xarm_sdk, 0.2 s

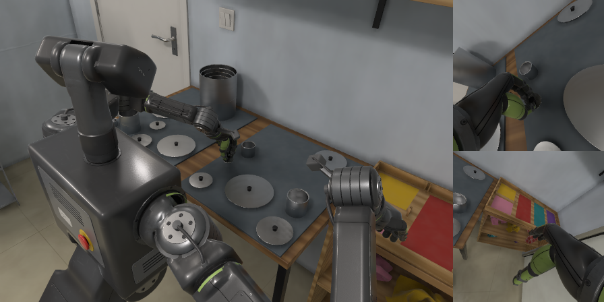R 311 -428 1070, 0 0 -100, 96 -29 0, 96, tips 15 -12 123, 21 106 124, 4 106 125, -13 107 122, -28 104 102. L 536 137 863, 0 0 -100, -99 -15 0, 4, tips 15 -36 123, 24 -60 125, 6 -50 123, -10 -40 59, -21 -40 54. Base. Camera -213 -526 1611, 60 54 -59, 68 -74 2
right.set_servo_cartesian([311.4, -428.1, 1069.9, -179.9, -0.2, 72.9])
right.set_gripper_position(850)
right.move_thumb(15.0, -12.0, 123.1)
right.move_index(21.1, 105.6, 124.2)
right.move_middle(4.0, 106.2, 125.3)
right.move_ring(-12.5, 106.7, 121.6)
right.move_little(-28.1, 104.4, 102.2)
left.set_servo_cartesian([535.8, 137.5, 862.7, -179.8, -0.3, -81.6])
left.set_gripper_position(37)
left.move_thumb(15.1, -35.8, 123.3)
left.move_index(23.8, -60.4, 125.5)
left.move_middle(6.2, -49.5, 123.5)
left.move_ring(-9.6, -40.2, 59.1)
left.move_little(-20.9, -40.3, 53.8)
base.move(0.0, 0.0, 0.0)

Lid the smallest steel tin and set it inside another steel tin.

right.set_servo_cartesian([311.1, -428.0, 1070.1, -179.9, -0.2, 72.9])
left.set_servo_cartesian([537.3, 148.2, 888.7, -179.9, -0.2, -81.6])
left.set_gripper_position(0)
left.move_thumb(16.1, -44.8, 120.3)
left.move_index(22.4, -52.7, 123.2)
left.move_middle(5.5, -48.0, 123.5)
left.move_ring(-9.7, -41.0, 57.8)
left.move_little(-20.9, -40.3, 51.8)
